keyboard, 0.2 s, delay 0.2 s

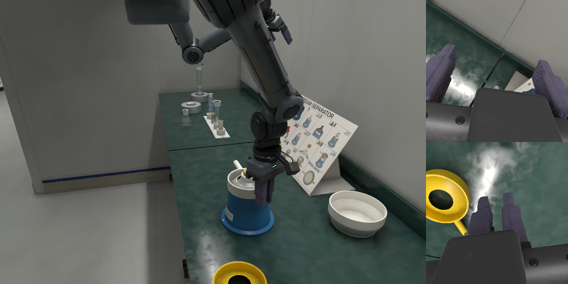R 126 459 655, 0 100 0, 74 0 67, 16. L 315 141 1471, 54 75 37, 58 -2 -82, 94. Base. Camera 642, -1 41 91, 100 2 0

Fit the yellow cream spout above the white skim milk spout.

R> a6 f16 s22
